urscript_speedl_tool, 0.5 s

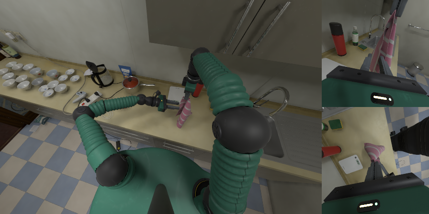R 155 520 385, 0 100 0, -33 0 -94, 2. L 120 652 404, 94 34 3, 3 1 -100, 27. Base. Camera 913, 0 86 52, 100 0 0

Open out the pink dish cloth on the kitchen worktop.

speedl(in_tool([0.000, 0.000, 0.000, 0.00, 0.00, 0.00]), a=5) # right
rq_move(254) # right
speedl(in_tool([0.000, -0.001, 0.007, 0.06, 0.00, -0.02]), a=5) # left
rq_move(191) # left
set_base([0.000, 0.000, 0.000])
